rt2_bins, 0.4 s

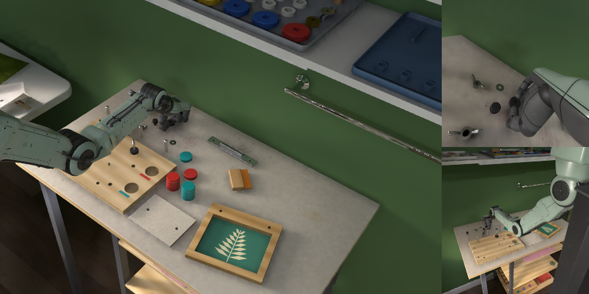R 760 273 -2, 1 10 -100, 97 24 3, 11, tips 22 35 129, 23 76 131, 8 53 76, -13 51 68. Base. Camera 19 -813 1148, 48 54 -69, 77 -63 5

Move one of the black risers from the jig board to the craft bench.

0 128 128 128 128 128 128 234 128 125 129 128 131 129 128 128 130 128 127 130 128 128 128
